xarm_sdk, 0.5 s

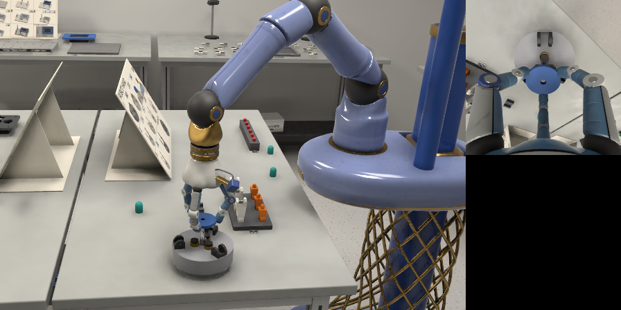R 514 298 932, 0 -1 -100, 100 8 0, 51, tips 0 -34 146, 29 16 146, -29 17 146. Base. Camera 621 1336 1526, -15 -91 -39, -99 14 4
arm.set_servo_cartesian([513.8, 298.0, 931.6, -179.8, 0.3, 94.7])
arm.set_gripper_position(303)
arm.move_thumb(0.0, -33.5, 145.7)
arm.move_index(28.8, 16.5, 145.8)
arm.move_middle(-28.8, 16.8, 145.8)
base.move(0.0, 0.0, 0.0)

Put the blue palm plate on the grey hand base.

arm.set_servo_cartesian([513.8, 303.6, 918.0, -180.2, 0.0, 94.6])
arm.set_gripper_position(216)
arm.move_thumb(0.0, -12.7, 138.0)
arm.move_index(2.3, 1.1, 133.1)
arm.move_middle(-2.1, 2.3, 133.8)
